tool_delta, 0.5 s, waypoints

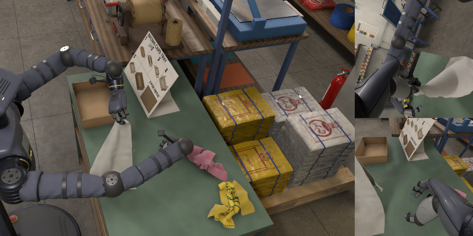R 63 1260 1001, -48 88 -2, 21 13 97, 45, tips 15 17 124, 24 77 126, 6 77 125, -10 41 66, -21 39 59. L -112 1128 1050, 36 92 -13, 11 9 99, 0, tips 13 -38 125, 24 -46 124, 6 -49 126, -10 -43 56, -22 -42 51. Base. Camera 2270, 8 72 69, 99 -11 0

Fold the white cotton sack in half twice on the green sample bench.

R513534510504497494501t500500500i500500500m500500500r500500500l500500500 L497548512500500500500t505472489i496509496m498513493r500500500l501501500
